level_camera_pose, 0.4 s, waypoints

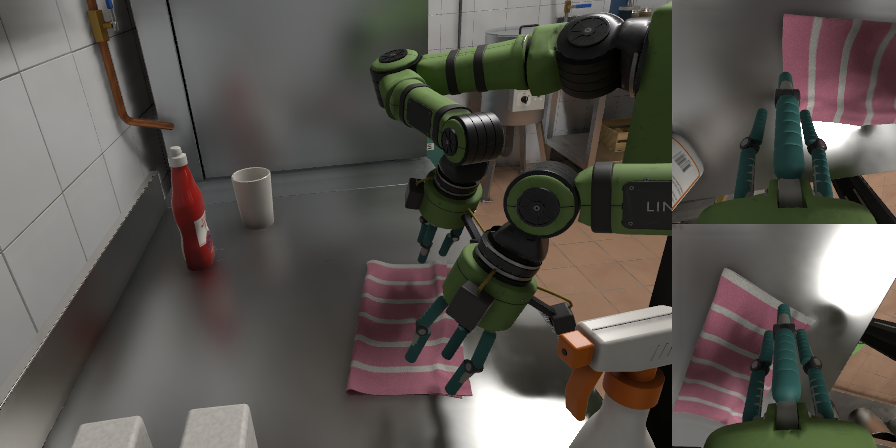R 124 424 710, -17 92 36, 59 -20 78, 34. L 90 420 442, -41 91 5, -35 -21 91, 51. Camera 476, -3 46 89, 100 7 0
R531606428483592536559480578034 L523605360459591505465479591051

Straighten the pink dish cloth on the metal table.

R531614428479591535550479584034 L523605361460591504465480591051
